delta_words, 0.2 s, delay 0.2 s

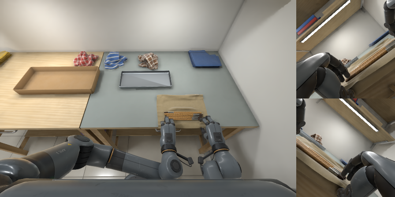R 286 616 270, 0 74 67, 0 -67 74, 28, tips 17 25 123, 26 69 125, 6 69 124, -13 40 67. L 103 617 267, 0 75 67, 0 67 -75, 28, tips 17 -24 123, 26 -69 125, 6 -69 125, -13 -41 67. Base. Head 0 54. Camera 629, 0 81 58, 100 0 0

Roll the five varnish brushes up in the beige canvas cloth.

R up 7 away 1 tipaway 0 open 1t500500500i500500500m500500500r500500500 L up 8 away 1 open 1t500500500i500501500m500501500r500500500
